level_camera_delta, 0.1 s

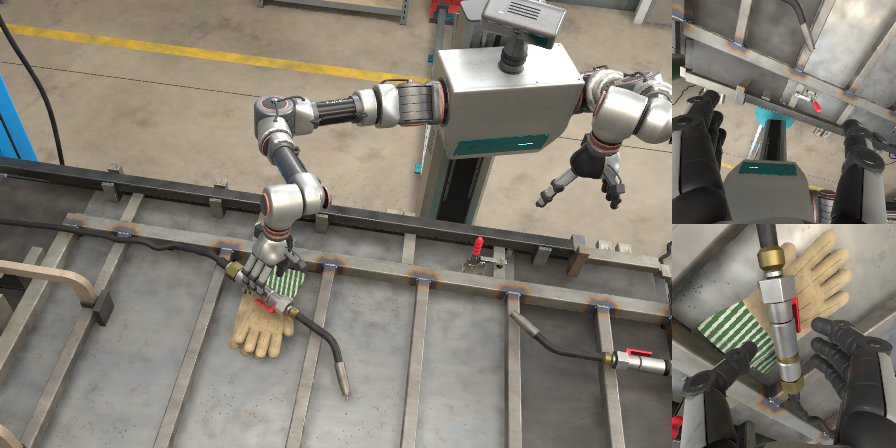R -111 1277 879, -14 98 -16, -65 -21 -73, 58, tips 0 -39 145, 23 37 147, 0 37 146, -23 37 147. L 534 1000 907, 0 100 0, -99 0 -15, 126, tips 0 76 145, 23 -74 147, 0 -74 147, -23 -74 147. Base. Camera 1385, 3 77 63, 100 -4 0

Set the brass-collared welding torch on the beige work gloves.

R500504500499499500499t500501500i500499500m500500500r500500500 L500500500 B500500500
